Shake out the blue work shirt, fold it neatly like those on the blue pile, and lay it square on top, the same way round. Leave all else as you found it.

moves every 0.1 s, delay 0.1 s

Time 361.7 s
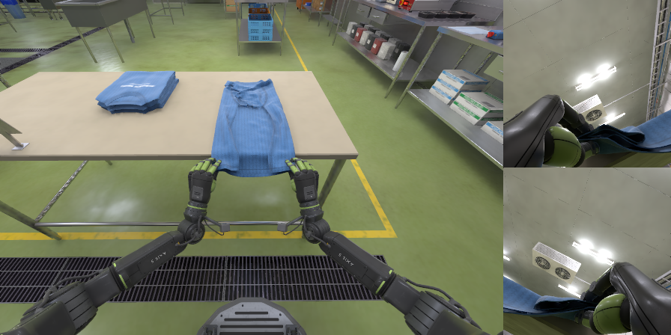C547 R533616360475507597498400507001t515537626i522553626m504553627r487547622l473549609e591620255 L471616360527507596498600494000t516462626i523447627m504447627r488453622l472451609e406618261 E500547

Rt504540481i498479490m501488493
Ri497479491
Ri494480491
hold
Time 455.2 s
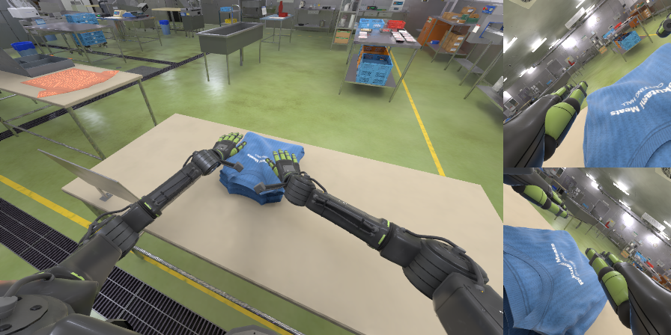C544 R526630372499592540498460592030t557604574i526643596m504654602r483645598l460624584e586594278 L482630402514589543472545415030t555396574i526356597m504347602r482355598l460378585e419605301 E514543

R502509518t495502500 L511508511497501501500
R502509518501501500500t500500501 L510509511
R503509519501501500500t501500500e485496508 L510509511499500500500
R504511520t501500500e483495509 L510510511
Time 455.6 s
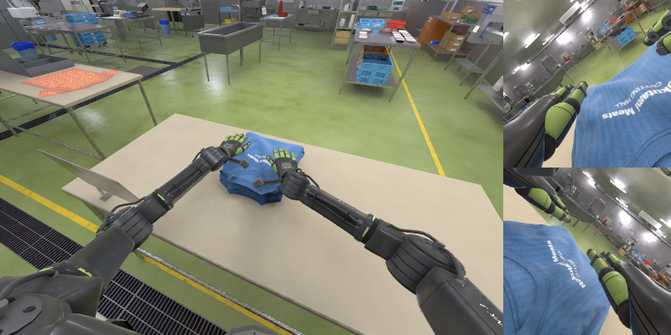C544 R527635381500592540500460592029t555604575i526643596m504654602r483645598l460624584e579595281 L486635407513591539471541414030t555396574i526356597m504347602r482355598l460378585e427604305 E514543

R504512521t498501500e481496508 L510512511
R504513517t499500500 L509513510
R503513513 L507514507
R502515507t502499500 L505514503
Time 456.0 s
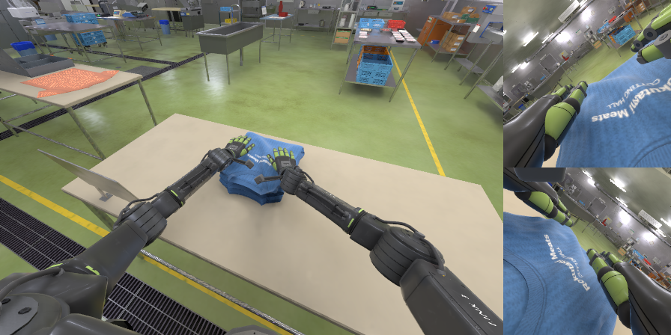C544 R528641389500592540500460592029t554604575i526643596m504654602r483645598l460624584e572593284 L490641412513591538471540413030t555396574i526356597m504347602r482355598l460378585e434603308 E514543

R501517501t501500500 L502516500
R501520499 L501518498
R501521499 L500519498
R500517499t501500500 L500516499
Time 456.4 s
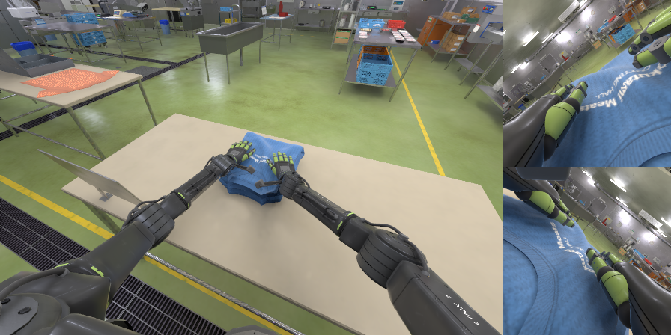C544 R529650391500591541500459591030t556604575i526643596m504654602r483645598l460624584e566596284 L491650413513591538471541413030t555396574i526356597m504347602r482355598l460378585e439604308 E514543

R500512498e490500502 L501511499
R501505498t499500500e495497503 L501505498
Rt497501500
R501499498
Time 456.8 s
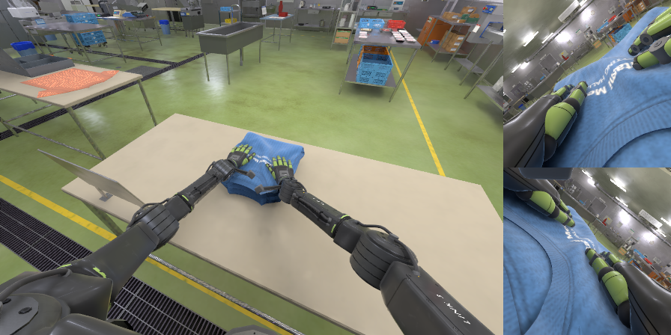C544 R528655391500591541500459591030t557603574i526643596m504654602r483645598l460624584e563596284 L491654413513591539471541413030t555396574i526356597m504347602r482355597l460378585e442605308 E514543

Rt499501500
Rt501500500
hold
R501499499t499500500 L501499499
R501500499t499500500 L501500499
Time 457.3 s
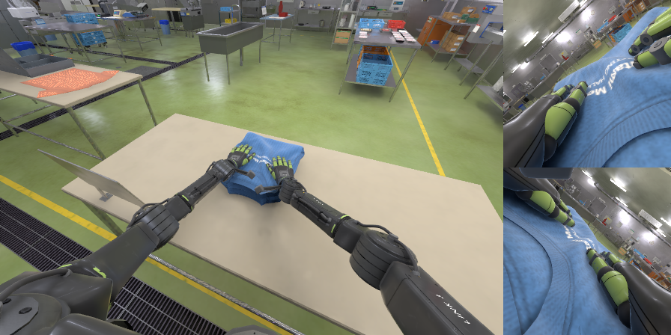C544 R529655391500591541501459591029t555604574i526643596m504654602r483645598l460624584e562596284 L491654413513591539471541413030t555396574i526356597m504347602r482355597l460378585e442605308 E514543

R501500498t501500500e497497502 L500501498
R501501498e498496503 L500501498
R501501499e497497502 L500501498
R500502498e495499501 L501501499
